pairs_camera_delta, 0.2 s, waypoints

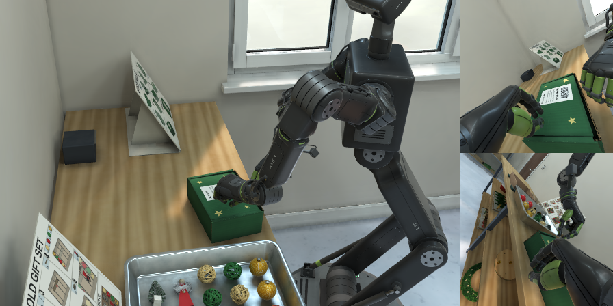R 111 137 1631, -29 90 31, -35 21 -91, 6, tips 15 36 125, 21 57 125, 4 57 125, -13 58 122, -27 60 109. L -1 137 1486, -18 60 78, 65 67 -37, 4, tips 15 -37 124, 23 -56 125, 6 -56 125, -10 -40 66, -22 -39 60. Base. Camera 1791, 2 -86 -51

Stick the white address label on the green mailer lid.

R: position x=+4 y=-16 z=-9 grip=-1 thumb thumb_x=+0 thumb_y=+0 thumb_z=+0 index index_x=+0 index_y=+1 index_z=+0 middle middle_x=+1 middle_y=+0 middle_z=+0 ring ring_x=+0 ring_y=+0 ring_z=+0 little little_x=+0 little_y=+0 little_z=+0 | L: position x=+0 y=+6 z=+0 rotation rx=+0.0 ry=-0.2 rz=-0.1 grip=+1 thumb thumb_x=+0 thumb_y=+0 thumb_z=+0 index index_x=+0 index_y=+0 index_z=+0 middle middle_x=+0 middle_y=+0 middle_z=+0 ring ring_x=+0 ring_y=+0 ring_z=+0 little little_x=+1 little_y=+0 little_z=+0 | base forward=+0 left=+0 turn_left=+0.0
